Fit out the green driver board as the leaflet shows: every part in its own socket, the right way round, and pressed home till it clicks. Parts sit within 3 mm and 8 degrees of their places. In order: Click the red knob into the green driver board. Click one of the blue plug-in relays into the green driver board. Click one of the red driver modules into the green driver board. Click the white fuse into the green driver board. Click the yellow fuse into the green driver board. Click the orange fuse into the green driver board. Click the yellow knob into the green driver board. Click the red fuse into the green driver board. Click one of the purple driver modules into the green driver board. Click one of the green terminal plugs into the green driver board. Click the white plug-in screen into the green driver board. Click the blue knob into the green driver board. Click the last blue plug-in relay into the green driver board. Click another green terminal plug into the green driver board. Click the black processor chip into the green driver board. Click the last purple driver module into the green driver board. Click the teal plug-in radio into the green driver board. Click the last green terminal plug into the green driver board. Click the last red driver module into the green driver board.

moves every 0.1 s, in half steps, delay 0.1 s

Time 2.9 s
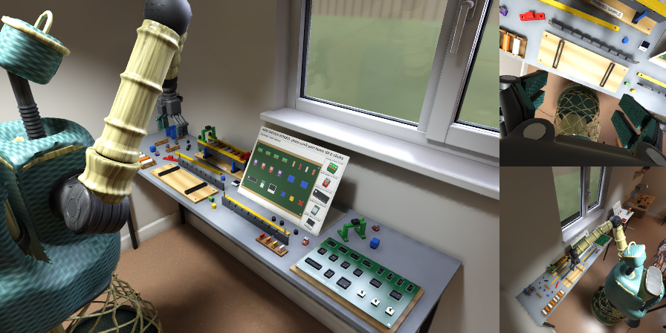C528 R420632576500600501576501435112e450514477

hold
R500496500
R500486500e500486500
R500474500e499472502
R499462502e499462502
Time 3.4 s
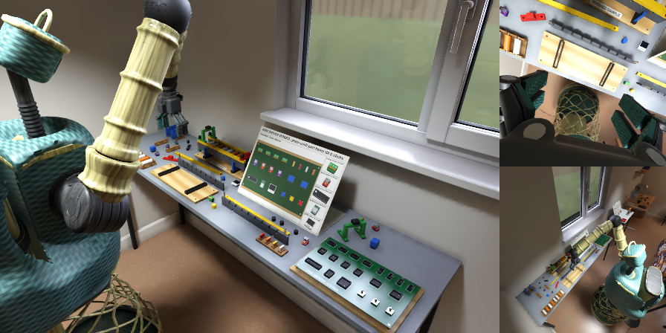C528 R420630576500600501576501435112e450513476

R497454500e500458497
R500448500e501456496
R500452500e500456497
R500458500e500458500
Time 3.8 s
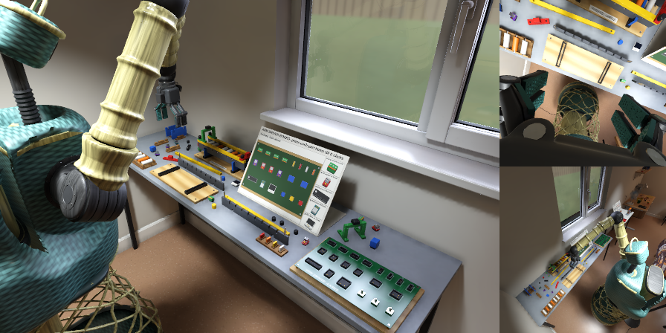C528 R420619576500600501576501435112e449504476

R500460500e500460500
R500460500e500460500
R498458499e500458500
R498458499e500458500
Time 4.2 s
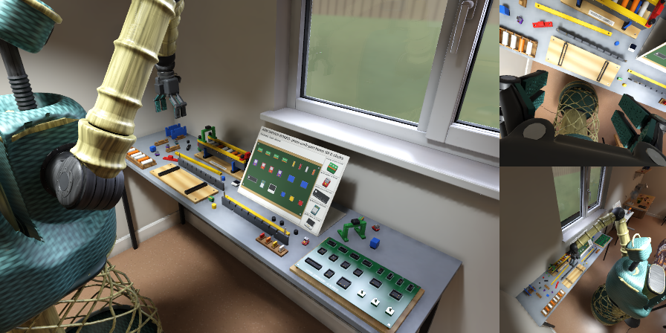C528 R420610576500600501576501435112e449494476

R499462502e499460502
R499460502e500460500
R500460500e502460501
R500458500e500458500
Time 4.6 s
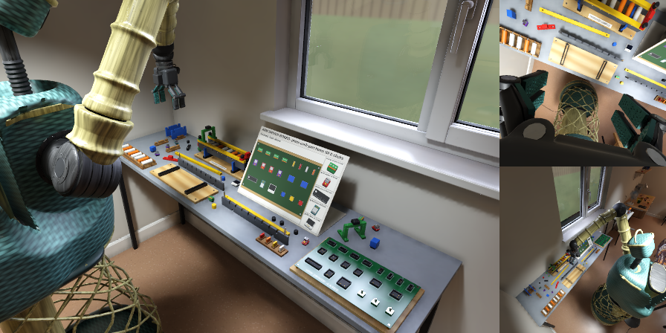C528 R420601576500600501576501435112e449485476

R500462500e500460500
R500468500e500462503
R500480500e501470506
R500492500e502486504
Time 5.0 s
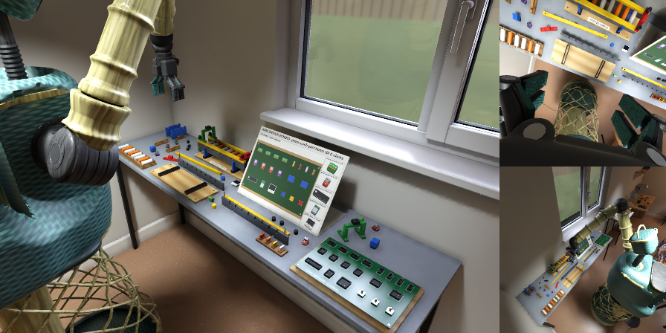C528 R420594576500600501576501435112e449477476

hold
hold
hold
hold
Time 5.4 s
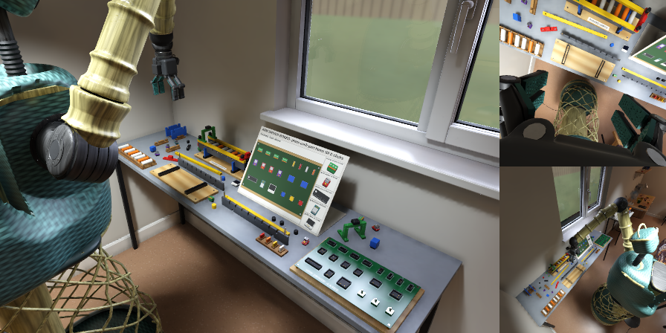C528 R420594576500600501576501435112e450475477

B500500499
B500500494
B500500484
B500500473
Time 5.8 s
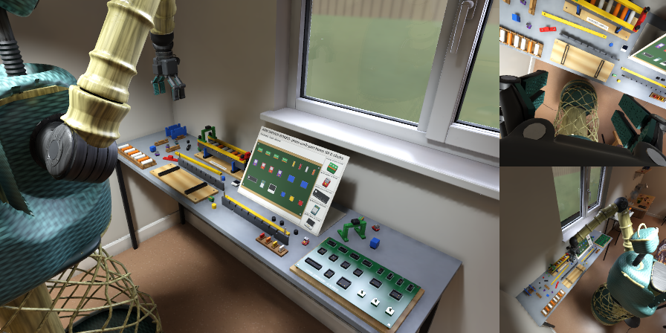C528 R422594575500600500575500434112e450475476

B500500462
R501498498 B500500453
B500500445
R501500498 B500500437
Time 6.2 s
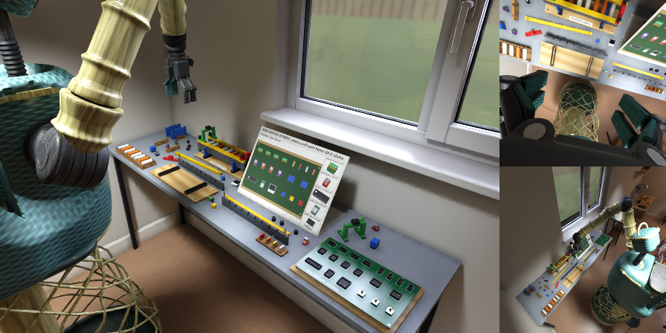C528 R437593565500600500566500425112e452475465

B500500431
B500500427
R498498499 B500500423
R498498499 B500500422
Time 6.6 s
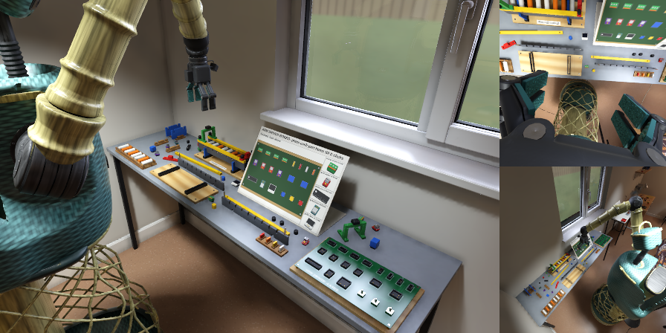C528 R459594543500600501549501413112e453475443

B500500421
B500500422
B500500426
B500500430
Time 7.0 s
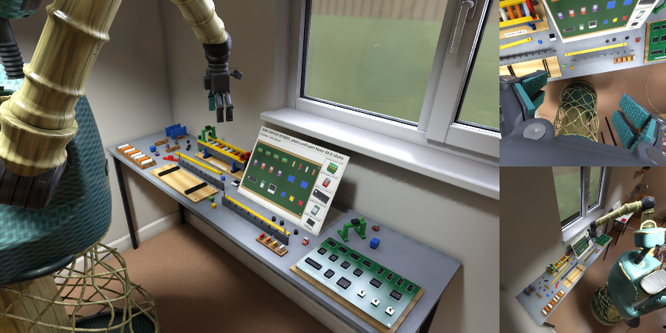C528 R478593514500600501527501404112e448475418

B500500435
B500500444
B500500452
B500500460
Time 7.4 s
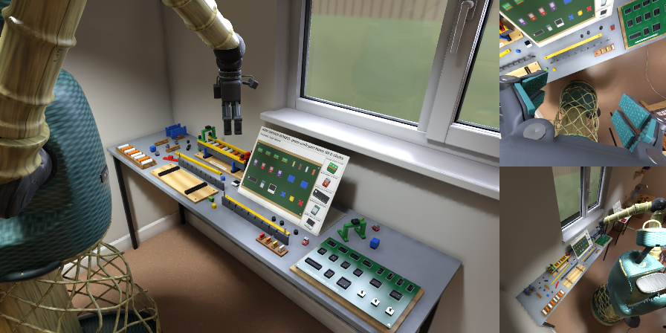C528 R487593489500600501508501400112e440475399

R500500503 B500500470
R499500504 B500500481
B501500492
B508500499
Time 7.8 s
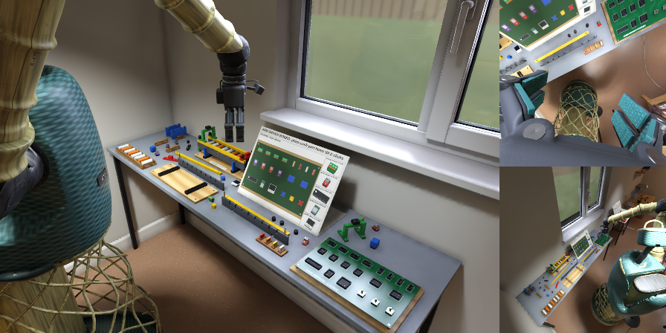C528 R490593478500600501500501400112e434475391

R500500503 B522500501
B536500500
B546500500
B548500501
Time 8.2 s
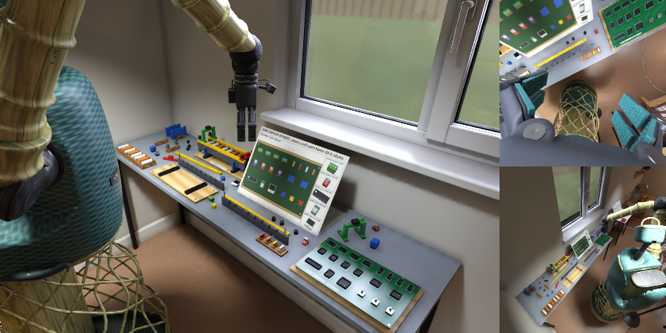C528 R501593478501600501500501400112e443475391

B542500501
B531500500
B515500500
hold
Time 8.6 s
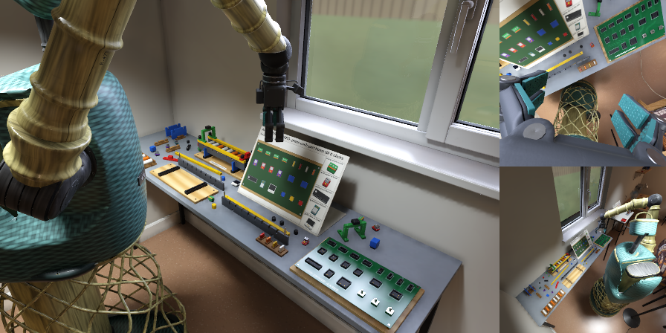C528 R518594478500600500500500400112e461475391

hold
hold
hold
hold
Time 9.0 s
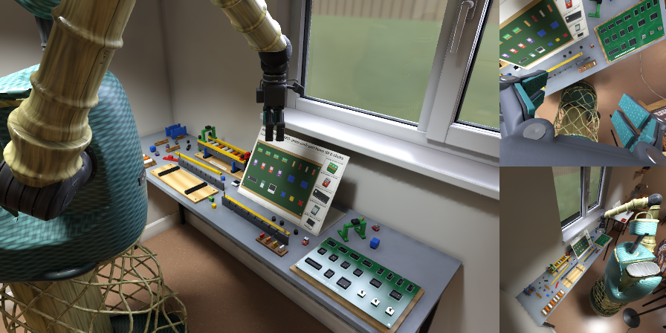C528 R518594479500600501500501400112e462475391

hold
hold
B500500503
B500500510
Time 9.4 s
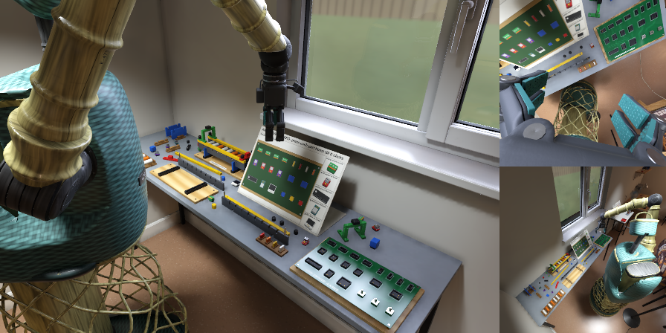C528 R517593479500600501500501400112e462475391

B500500518
B500500525
B500500532
R500500503 B500500539
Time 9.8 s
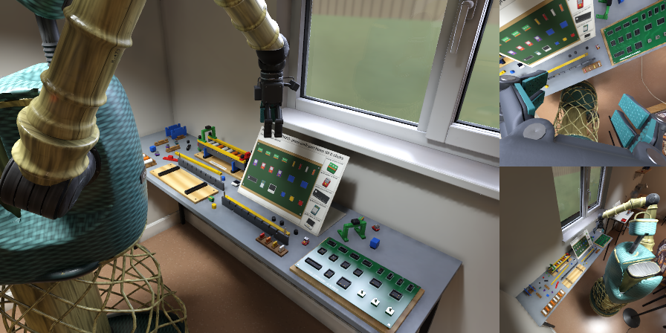C528 R515593487500600501506501400112e465475395

B500500546
B500500551
R499500502 B500500557
R499500502 B500500563
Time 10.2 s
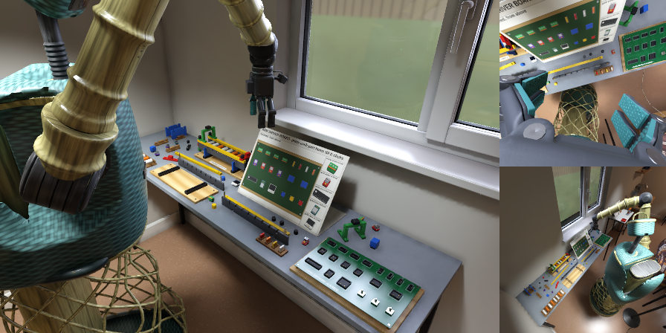C528 R509593507500600501521501402112e471475408

B500500568
B500500572
B500500575
B500500577
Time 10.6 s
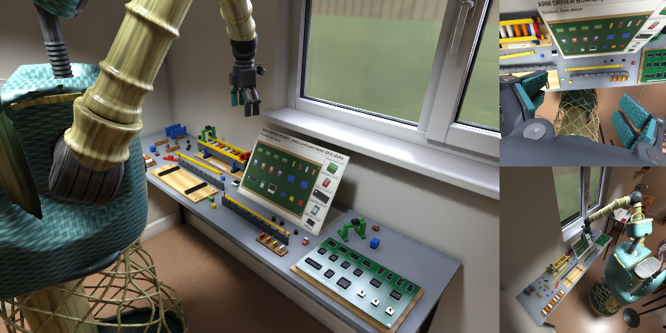C528 R494593534500600500541500409112e478475429

B500500581
R499500502 B500500582
B500500584
B500500584
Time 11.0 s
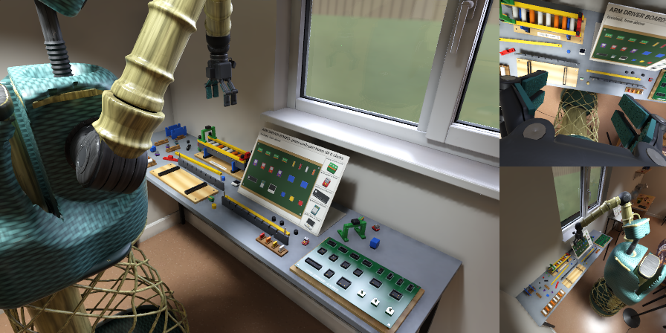C528 R470593561500600500562500421112e480475454

B500500583
B500500581
B500500581
B500500578
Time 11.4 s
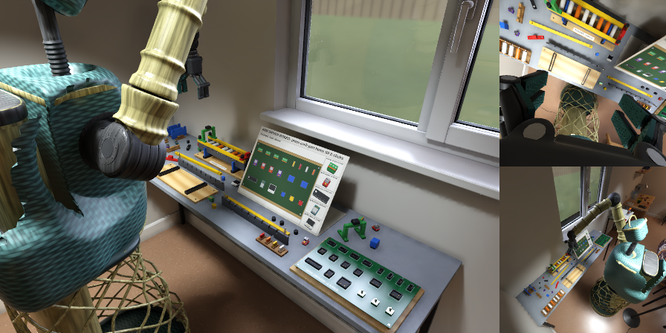C528 R440593581500600500579500439112e476475480

B500500574
B500500571
B500500566
B500500562
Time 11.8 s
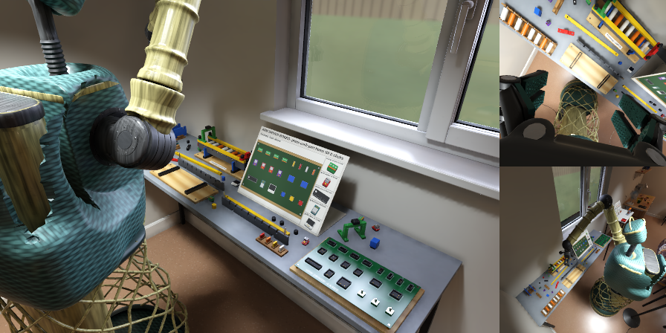C528 R409593592500600500591500458112e467475502

B500500555
R501500498 B500500549
B500500544
B500500537
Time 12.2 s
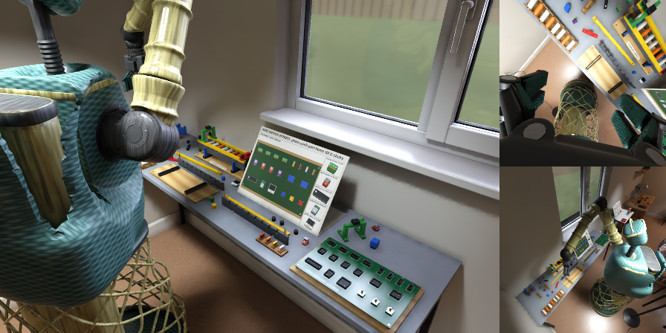C528 R386594595500600500596500474112e456475517

B500500530
B500500523
R503498500 B500500515
B500500507
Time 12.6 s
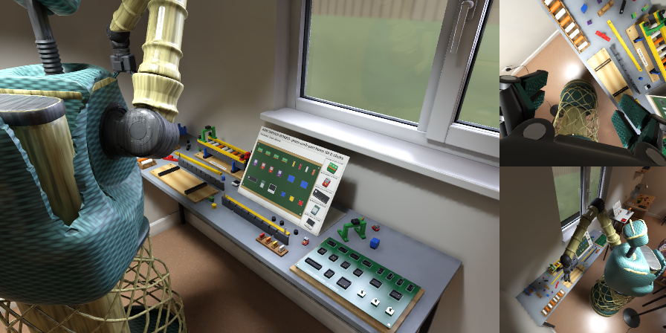C528 R374594596500600500598500482112e450475525

hold
R501500498
hold
hold
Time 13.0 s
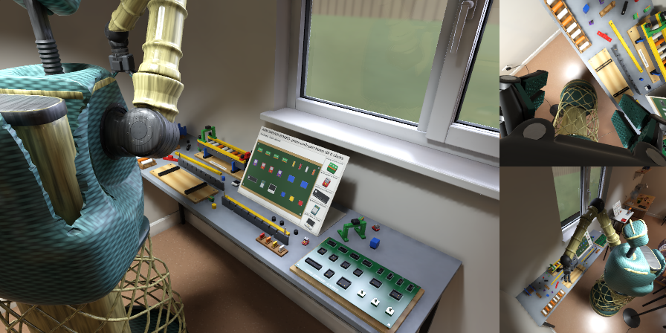C528 R373593596500600500599500483112e449475526

hold
Re483492490
Re456478473
R498500499e435472463
Re429474461
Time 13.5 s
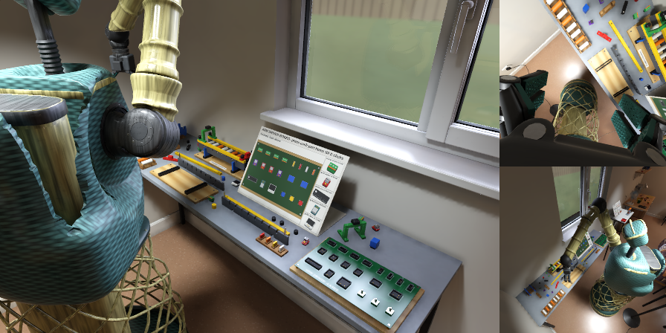C528 R373593596499600500599501483112e445473523

Re429478461
Re428482463
Re430486464
Re429488465
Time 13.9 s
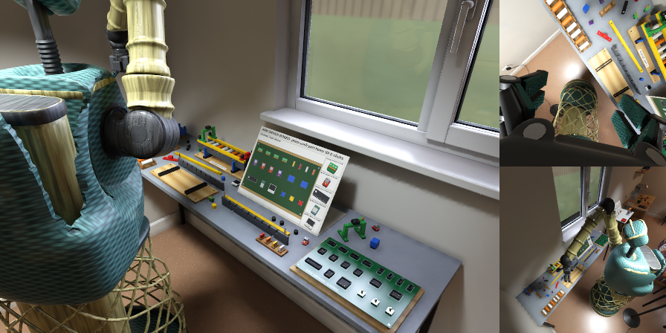C528 R373593596499600500598501483112e430468514

R500500500e435492470
Re460496483
hold
hold
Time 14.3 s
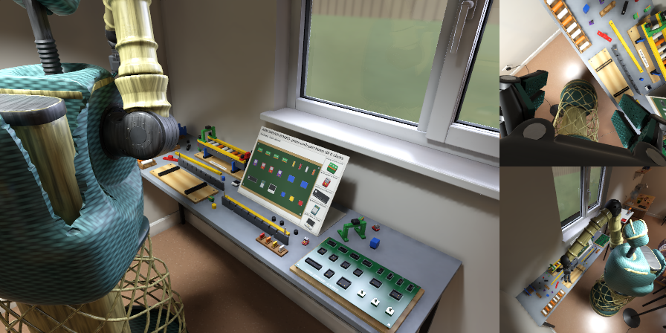C528 R373593596500600501599501483112e417466508

hold
hold
R509512514500496500460
R522528534500492500460
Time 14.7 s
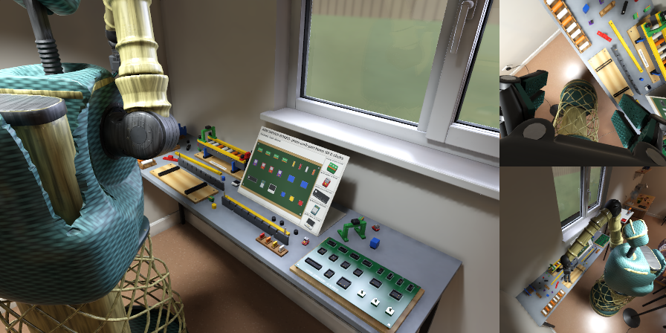C528 R373594596500600501599501483112e417466508

R536544556500488500460
R542554568500484500460
R546558573500482500460
R546558573500482500473
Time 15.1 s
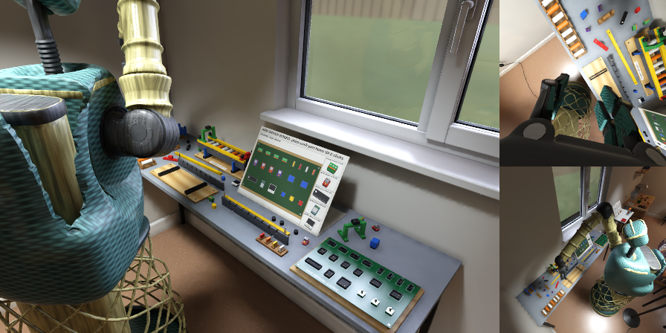C528 R381604609499600500600501493045e422471521

R546558573500482500500
R546560573503480500500
R544560572503480500500
R544560572503480500500
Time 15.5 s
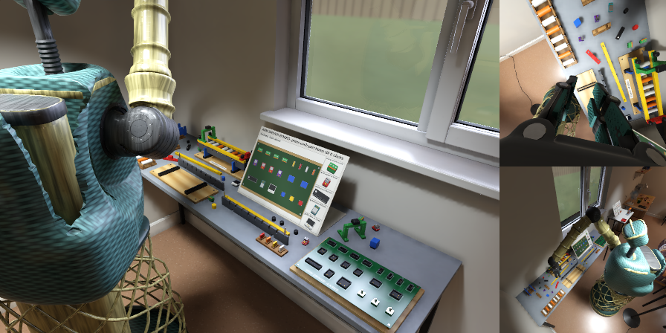C528 R392617625499600500600501508031e429482538

R544562572501480498500
R543564571500480500500e539566565
R543562571502480501500
R546562573503480500500
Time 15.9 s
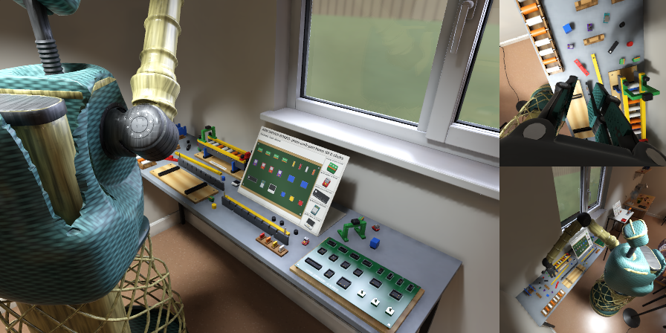C528 R401630640500600499597501523031e436495553

R546558573503480500500
R546558573503480500500
R547556574503480500500
R549554575502482501500
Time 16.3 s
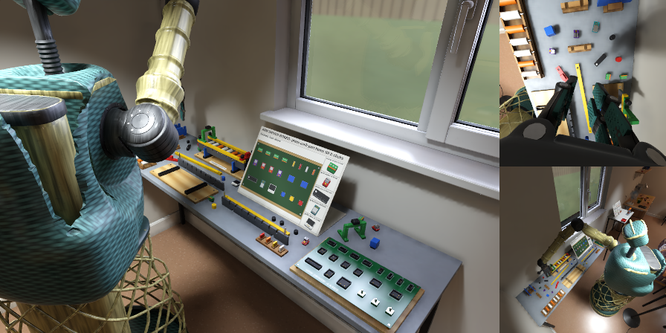C528 R412644656500600499593500537031e443511565

R549552575502482501500
R547556574503482500500
R545562570501484498500
R542568565503486500500
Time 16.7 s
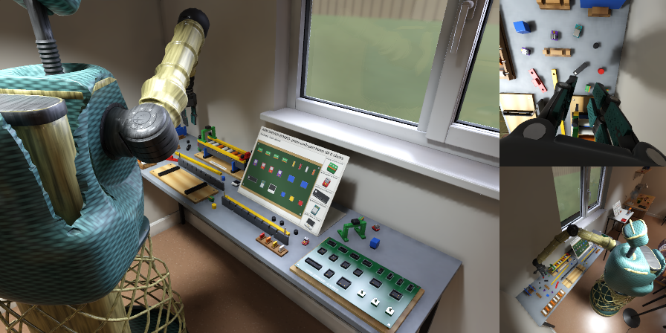C528 R422656672500600499587501549031e450529575

R532578551503488500500e516592532
R523582536503492500500
R514574522503496500500
R504558508
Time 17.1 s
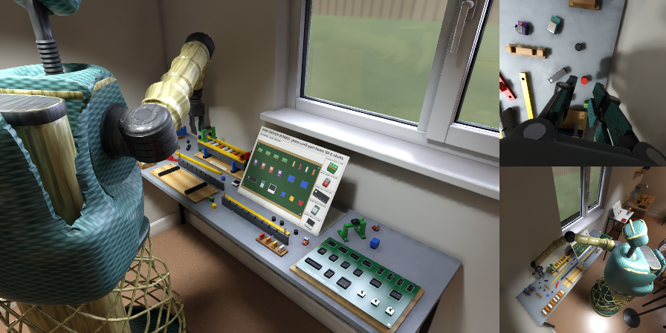C528 R429673682500600499583501556031e452550583

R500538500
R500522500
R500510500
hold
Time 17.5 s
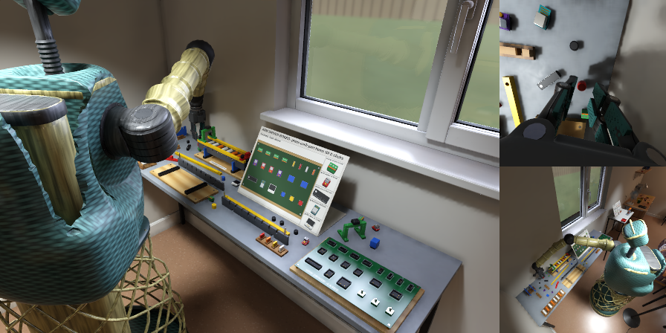C528 R430681683500600500583500556031e452557585

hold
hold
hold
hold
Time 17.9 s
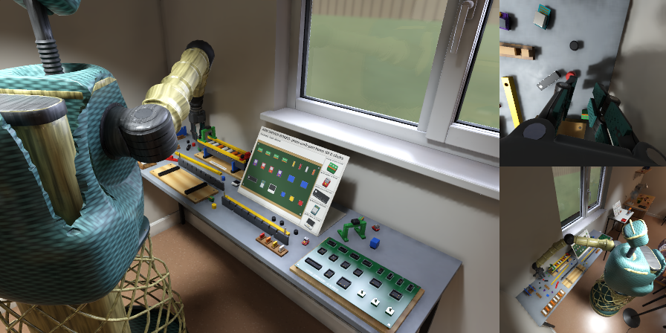C528 R430681683500600500583500556031e452557585

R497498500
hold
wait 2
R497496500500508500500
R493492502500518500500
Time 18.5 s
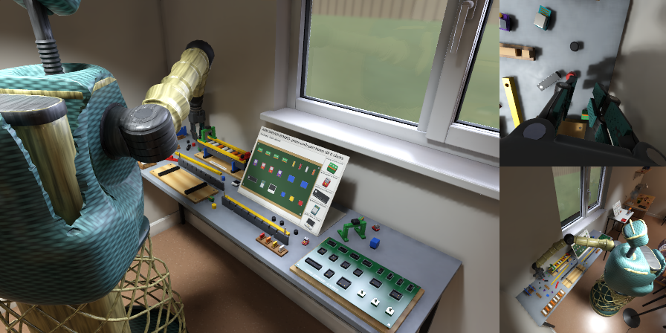C528 R429681683500600500583500556031e451557585

R490492503500530500500
R488496503500538500500
R488500503500542500500
R488500503500544500500
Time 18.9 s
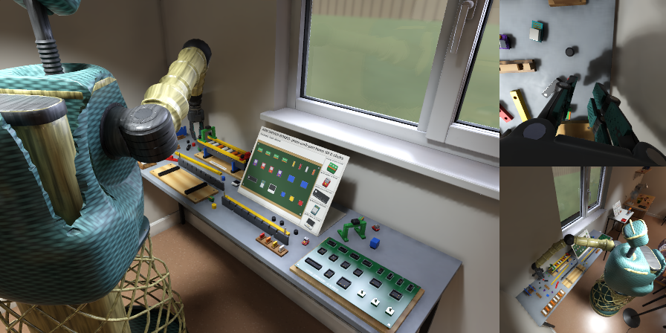C528 R427680683500600500593500537031e448556585

R486500502498546499500
R485500504498544499500
R488500503500542500500
R489502505500538500500
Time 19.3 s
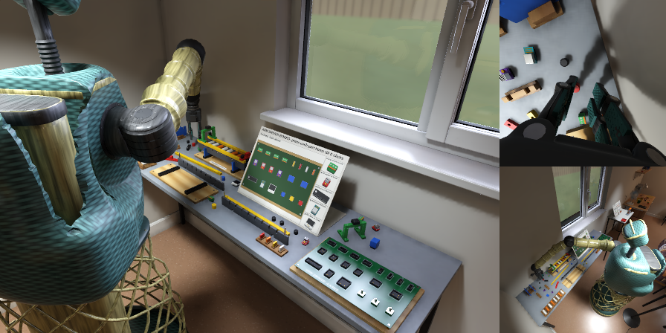C528 R425680684500600500600500504031e442556586

R493504502500528500500
R494508501500516500500
R496506499500508500500
hold
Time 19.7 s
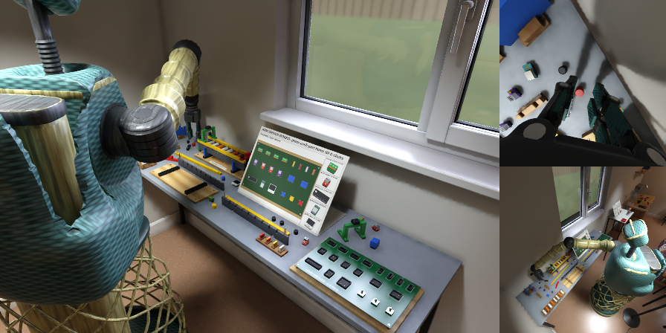C528 R423681685500600500598500482031e439557586

hold
R499514502
R498530503
R498536503
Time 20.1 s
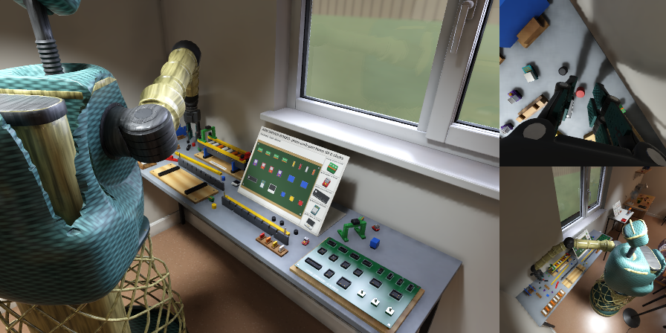C528 R423682685500600500598500481031e439558586

R500528503
R500520497
R500510500
R500502500
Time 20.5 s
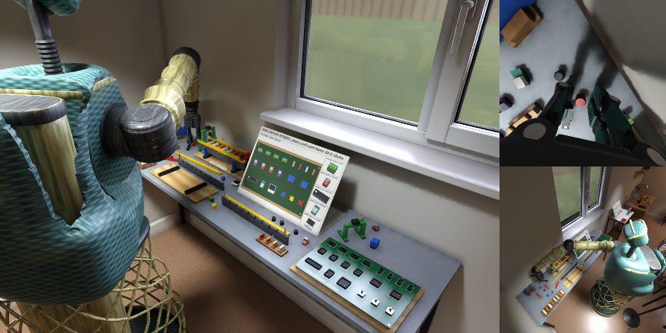C528 R422689685500600499598500482031e438564587

hold
hold
R500498500500500500470
hold
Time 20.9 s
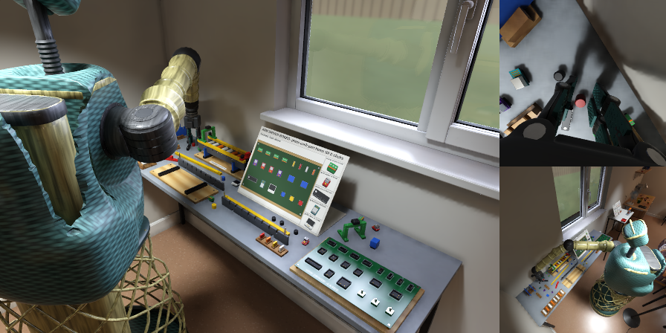C528 R422689685500600500598500482031e438564587

hold
hold
hold
hold
R500476500
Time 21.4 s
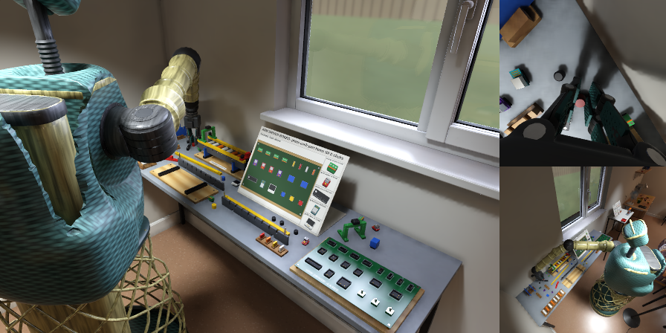C528 R422689685500600500598500482018e438564587

R500450500e510464493
R500418497
R499404492
R498400472
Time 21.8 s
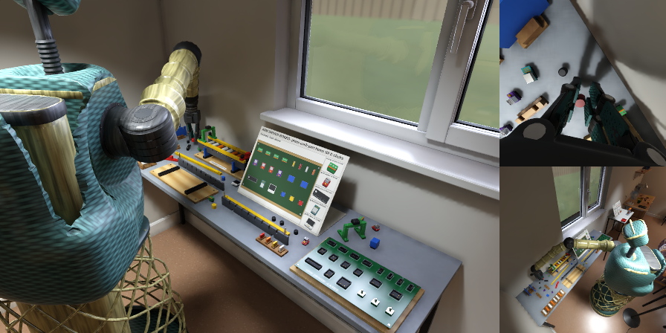C528 R423679685500600500598500481018e439556586

R500414443
R501436417
R503456401500498500500
R503476394
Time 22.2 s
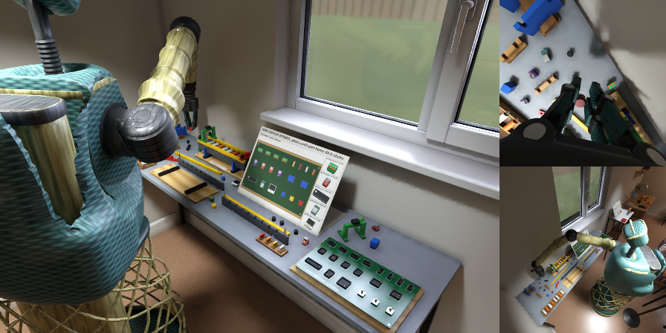C528 R423661674500600501598500481018e441533578

R504484389e517422456
R510488391e520430455
R517486391
R528488394497502500500
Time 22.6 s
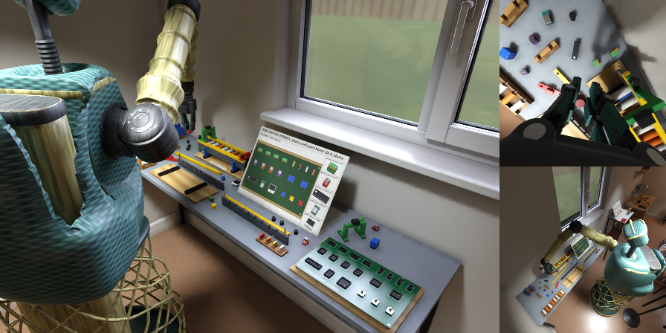C528 R424657651500600502598500482018e444514567

R538488397
R552488402497504500500
R561488409497504500500
R568488413497504500500
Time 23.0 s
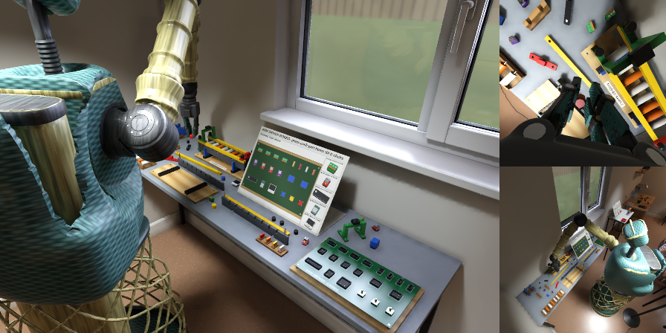C528 R432654629500600501598501481018e449501557

R571490413498504499500
R570490415498506499500
R568490413
R567490415498504499500
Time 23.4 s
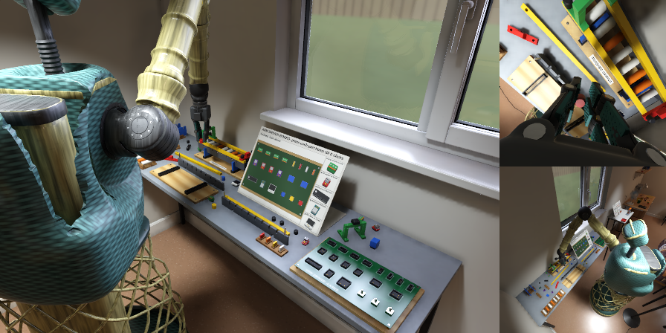C528 R447651610499600501597501477018e458492546

R567492415498504499500e544472450
R560492425498504499500
R553492434498504499500
R536496454
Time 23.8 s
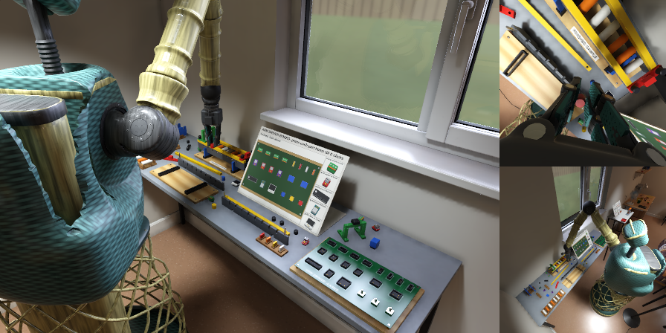C528 R461650592499600501597501475018e467486535

R519498474
R508498489
hold
R500500500
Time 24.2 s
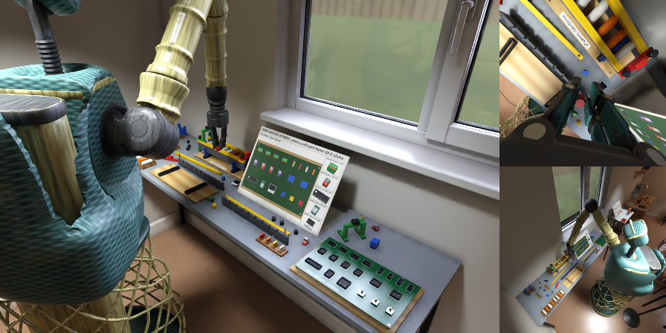C528 R467649585500600500596500474018e470484531

hold
hold
hold
B500500498
B500500492
